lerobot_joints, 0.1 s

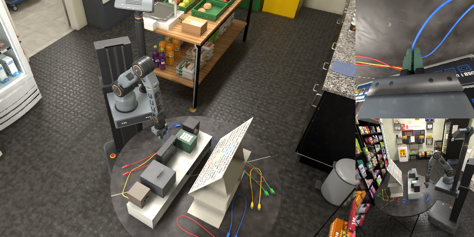R joints -31 33 136 0 11 8, 318 154 74, 0 0 -100, -39 92 0, 3. Torso joints 520. Base. Camera 1534 -181 1535, -65 25 -72, 34 94 1
{"j1.pos": -30.9, "j2.pos": 33.2, "j3.pos": 136.0, "j4.pos": 0.0, "j5.pos": 10.6, "j6.pos": 8.1, "grip.pos": 3, "t1.pos": 519.6, "forward.pos": 0.0, "left.pos": 0.0, "turn_left.pos": 0.0}

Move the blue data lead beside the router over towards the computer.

{"j1.pos": -28.5, "j2.pos": 37.2, "j3.pos": 134.5, "j4.pos": 0.2, "j5.pos": 8.1, "j6.pos": 5.1, "grip.pos": 0, "t1.pos": 519.6, "forward.pos": -0.1, "left.pos": 0.0, "turn_left.pos": 0.0}
